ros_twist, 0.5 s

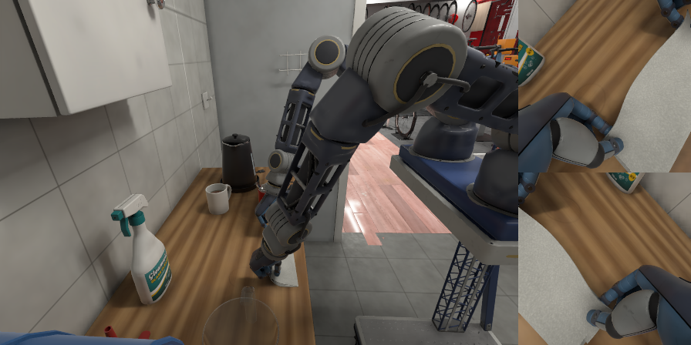R 699 -53 30, -31 15 -94, 94 21 -28, 0, tips 12 33 104, 14 46 105, 5 37 56, -8 35 50. L 690 128 29, -32 -15 -94, -94 21 28, 0, tips 13 -32 103, 14 -45 104, 6 -37 56, -8 -35 50. Camera 662 604 531, 9 -90 -42, -100 -8 -5

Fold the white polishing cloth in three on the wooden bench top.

right_twist: {linear: {x: 0.016, y: -0.013, z: 0.002}, angular: {x: 0.00, y: -0.04, z: 0.00}}
right_gripper: {position: 0.011}
right_thumb: {thumb_x: 0.000, thumb_y: -0.020, thumb_z: 0.002}
right_index: {index_x: -0.003, index_y: 0.017, index_z: 0.002}
right_middle: {middle_x: 0.000, middle_y: -0.003, middle_z: 0.006}
right_ring: {ring_x: 0.000, ring_y: -0.001, ring_z: 0.007}
left_twist: {linear: {x: 0.016, y: 0.011, z: 0.001}, angular: {x: -0.01, y: -0.05, z: 0.00}}
left_gripper: {position: 0.011}
left_thumb: {thumb_x: -0.001, thumb_y: 0.015, thumb_z: 0.001}
left_index: {index_x: -0.003, index_y: -0.018, index_z: 0.001}
left_middle: {middle_x: 0.000, middle_y: 0.000, middle_z: 0.010}
left_ring: {ring_x: 0.000, ring_y: 0.002, ring_z: 0.008}
